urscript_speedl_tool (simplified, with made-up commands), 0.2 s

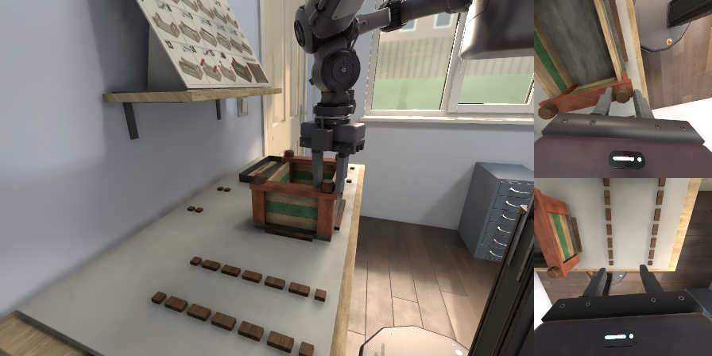R 236 126 854, 0 100 0, 29 0 96, 60. L 119 185 465, 1 100 0, 75 0 -66, 38. Camera 323, -1 34 94, 100 3 0

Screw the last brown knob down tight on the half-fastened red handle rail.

right: speedl(in_tool([0.000, 0.000, 0.000, 0.00, 0.00, 0.00]), a=5)
right: rq_move(116)
left: speedl(in_tool([0.000, -0.001, -0.001, 0.00, 0.01, -1.94]), a=5)
left: rq_move(167)
